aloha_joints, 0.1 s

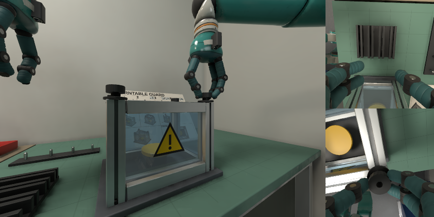R joints 120 80 -69 113 -66 100 -28, 428 -221 212, 0 0 -100, 2 -100 0, 23, tips 0 -22 145, 12 18 146, -12 17 146. L joints 136 72 -86 105 -61 95 70, 447 172 237, 0 0 -100, 99 13 0, 43, tips 0 31 145, 12 -30 146, -12 -30 146. Torso joints 417. Base. Head -17 0. Camera 186 -26 171, 96 -30 0, -30 -96 0
[2.370, 1.255, -1.494, 1.835, -1.066, 1.661, 1.228, 0.34, 0.000, 0.031, 0.145, 0.012, -0.030, 0.146, -0.012, -0.030, 0.146, 2.089, 1.395, -1.203, 1.968, -1.155, 1.753, -0.491, 0.18, 0.000, -0.022, 0.145, 0.012, 0.018, 0.146, -0.012, 0.017, 0.146, 0.417, 0.000, 0.000, 0.000, -0.300, 0.000]

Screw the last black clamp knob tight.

[2.364, 1.252, -1.497, 1.835, -1.068, 1.656, 1.227, 0.35, 0.000, 0.031, 0.145, 0.012, -0.029, 0.146, -0.012, -0.029, 0.146, 2.114, 1.404, -1.247, 1.975, -1.157, 1.730, -0.090, 0.07, 0.000, -0.011, 0.141, 0.012, 0.010, 0.144, -0.012, 0.010, 0.144, 0.419, 0.000, 0.000, 0.000, -0.297, 0.000]
